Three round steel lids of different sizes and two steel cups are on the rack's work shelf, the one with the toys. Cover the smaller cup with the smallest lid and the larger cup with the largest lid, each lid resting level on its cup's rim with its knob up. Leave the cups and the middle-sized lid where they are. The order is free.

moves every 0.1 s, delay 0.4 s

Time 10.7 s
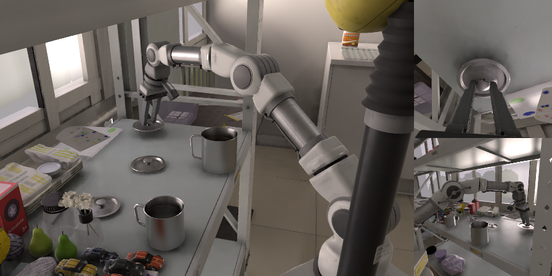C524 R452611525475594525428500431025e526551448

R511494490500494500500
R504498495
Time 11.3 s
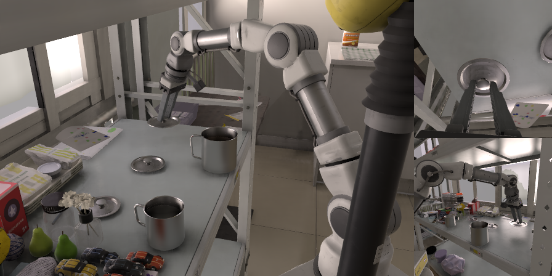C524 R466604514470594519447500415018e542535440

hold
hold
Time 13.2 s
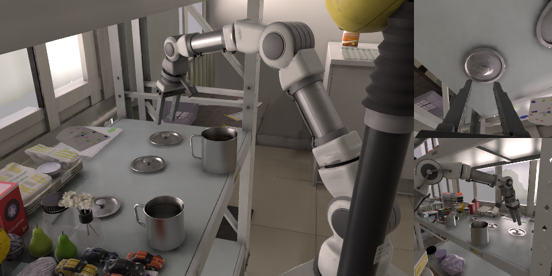C524 R466606513477594526424500435039e538534436

R501517500
R500509500
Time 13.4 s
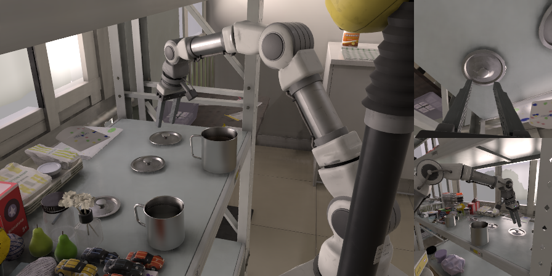C524 R466609513477594526424500435039e538534436

hold
hold
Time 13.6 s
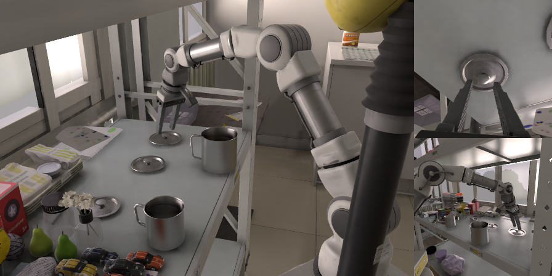C524 R466615513478594526424500435039e537535437

R500499500501499500461
hold
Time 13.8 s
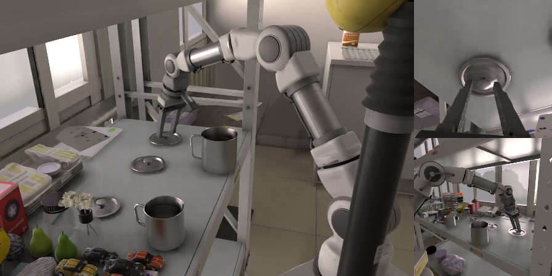C524 R466618513478594526424500435039e536535438

R500500500500500500500
R500500500
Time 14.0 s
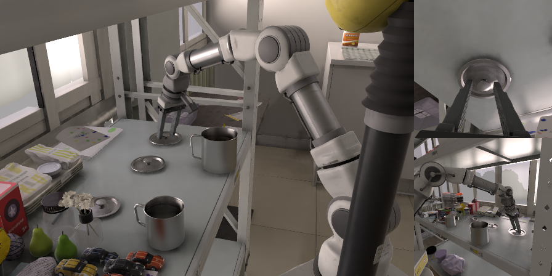C524 R466618513478594526424500435039e536536438

R500499500
R500492499
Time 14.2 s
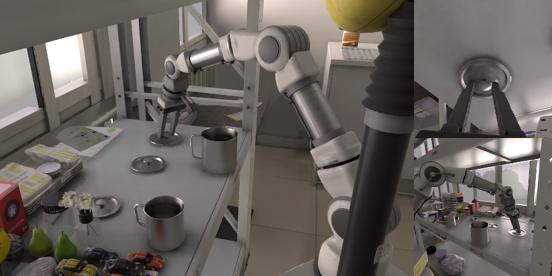C524 R466618513478594527424501435026e536536438

R501484498500499500500
R507476494500493500500
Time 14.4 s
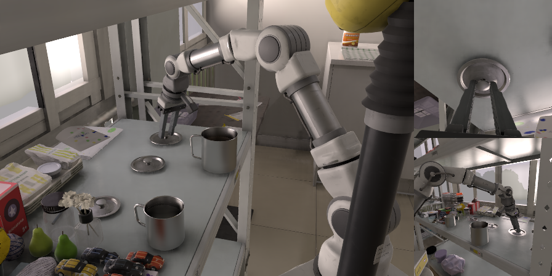C524 R466618513478594527424501435025e536535438

R515473489500487500500
R521473484500482500500
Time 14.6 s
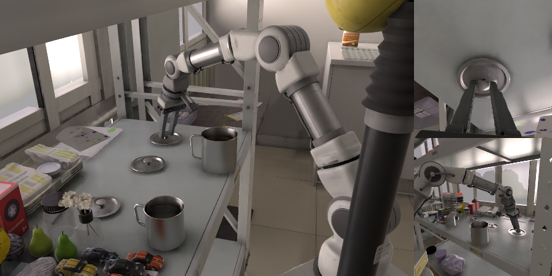C524 R466618513478594526424501435025e536536438

R524475481500481500500
R525478480500480500500
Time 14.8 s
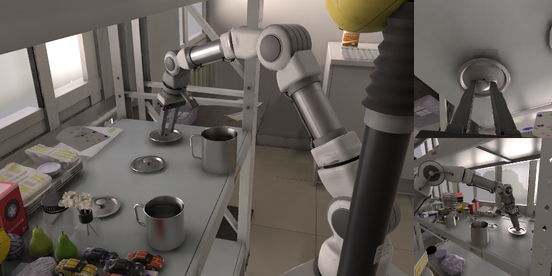C524 R467614513478594526425501434025e537535437

R525478480499480500500
R523478480499480500500
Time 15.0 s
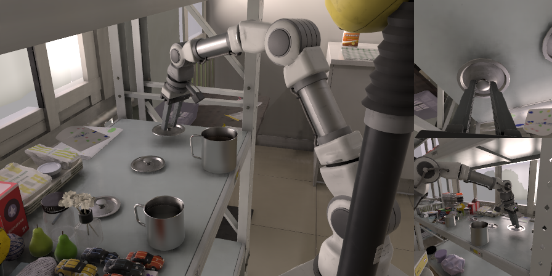C524 R470609510475594524432501427025e541532435

R522478480499480500500
R524480478500480500500
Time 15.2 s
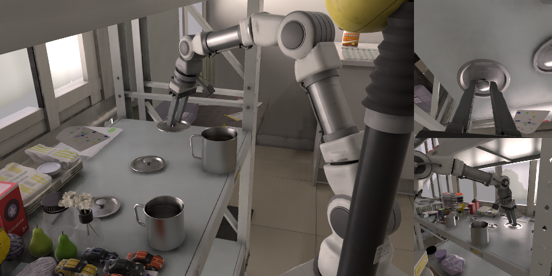C524 R475604507472594521442501419025e546528433

R526483478500480500500
R527486477500480500500
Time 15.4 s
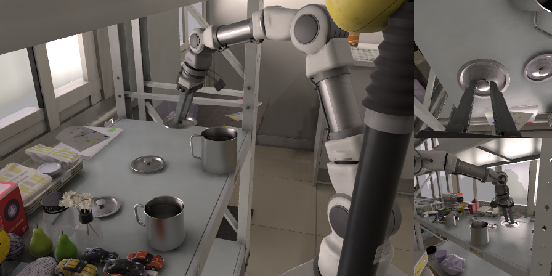C524 R480600503469594517454501411025e552525430

R526489478499480499500
R524492481499483499500
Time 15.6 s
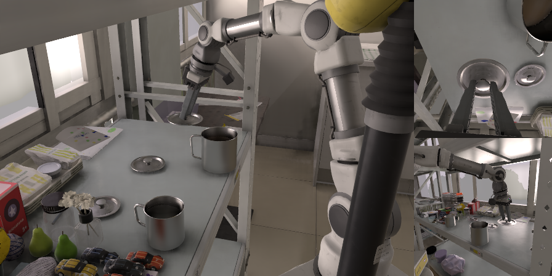C524 R484596499467594512466500406025e556523427

R520495485500487500500
R512498490500493500500
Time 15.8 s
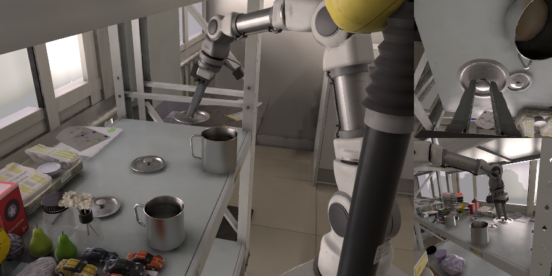C524 R489592495466594508479501402025e560521423

R505499496500497500500
R500500500
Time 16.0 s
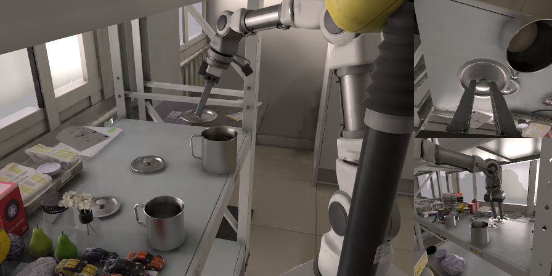C524 R494590491466594503492501400025e563519419

hold
hold
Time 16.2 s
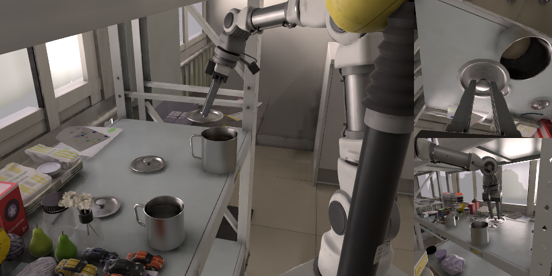C524 R498590488465594501500501400025e564518417

R502501494
R505501487
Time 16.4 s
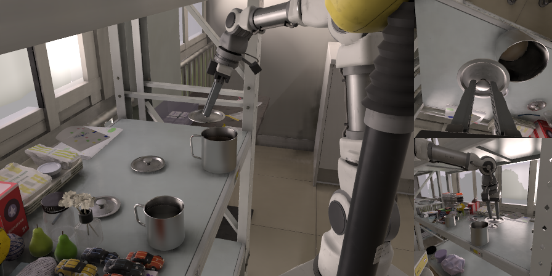C524 R498589488465594500501501400025e565518416

R511501476
R514501470
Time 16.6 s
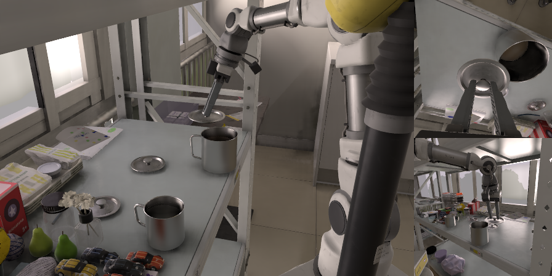C524 R498589488465594500501500400025e565518416

R516501466
R514501468499500499500
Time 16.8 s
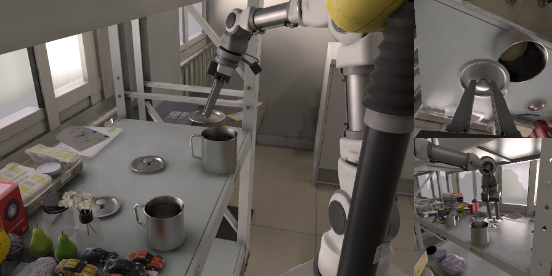C524 R499590487465594500501500400025e565518415

R511504477
R507508487
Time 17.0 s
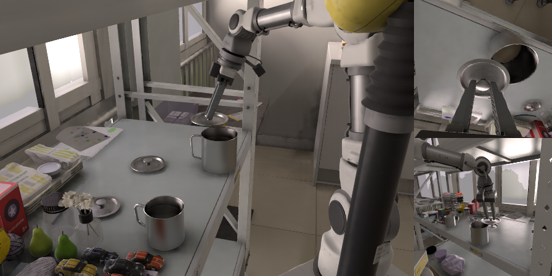C524 R501590482465594500501501400025e566517411

R503510495
R501508498
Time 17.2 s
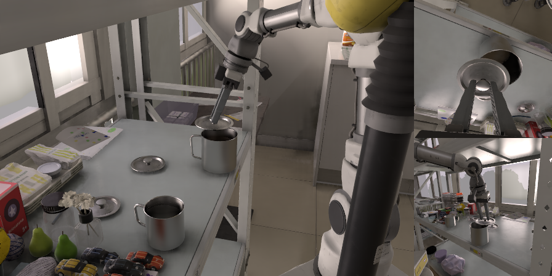C524 R504590475465594501501501400025e567516403

R500504500
R500502500
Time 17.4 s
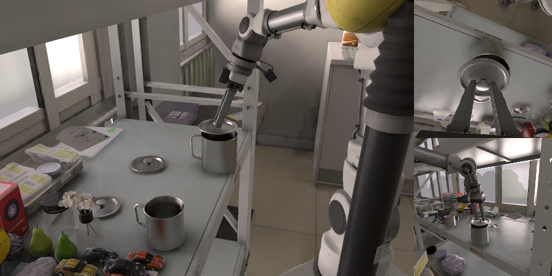C524 R506591471466594500501500400025e568515398

hold
hold
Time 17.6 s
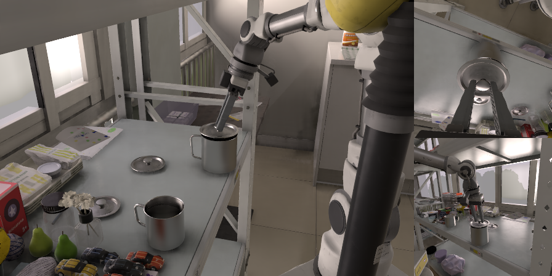C524 R507593470466594499501500400025e568515397

R500501500500500500515
R500501500500500500505
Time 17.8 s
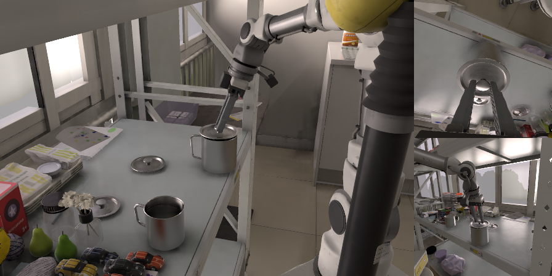C524 R507594470466594500501500400025e568515397

hold
hold
R500500498
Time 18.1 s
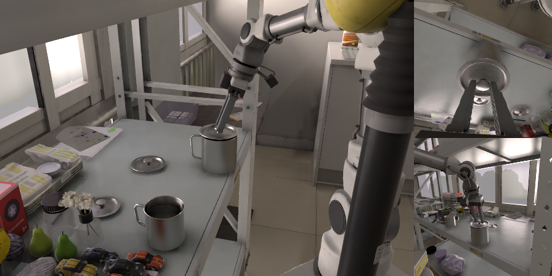C524 R507594470466594500501500400025e568515397

R500499494
R500499493
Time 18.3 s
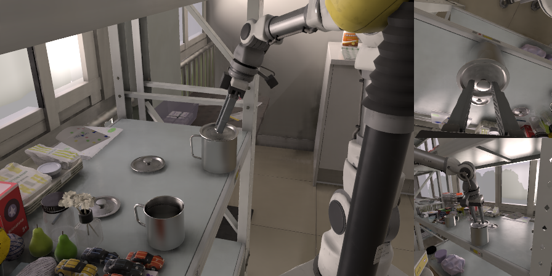C524 R507594470465594500501500400030e568515397

hold
R500496499500500500509
R499489499
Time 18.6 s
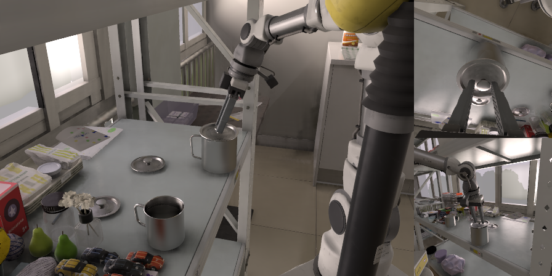C524 R507594470466594500501500400030e568515397

R495484496500499500500
R488484491500498500500
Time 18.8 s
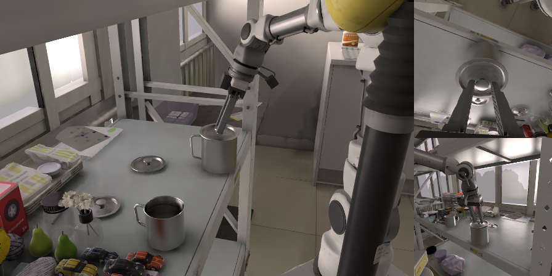C524 R507594469465594500501500400030e569515395

R478491484500497500500
R467501477500495500500
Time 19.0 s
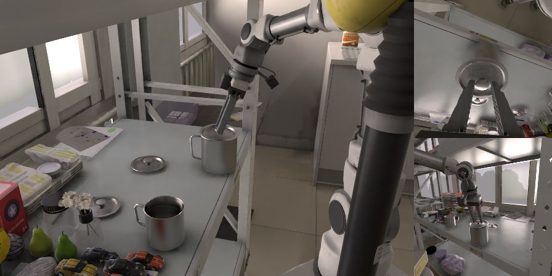C524 R507593468466594500501500400030e569515395

R459509472500494500500
R456513470499494500500
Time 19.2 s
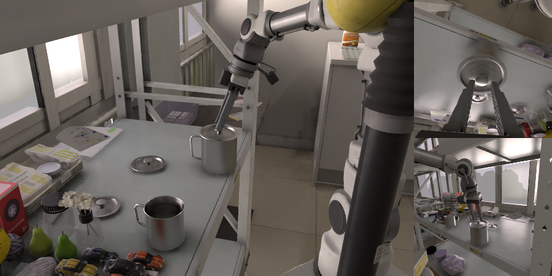C524 R506590468465594500501501400030e569515394

R455514470500494500500
R456514470500493501500
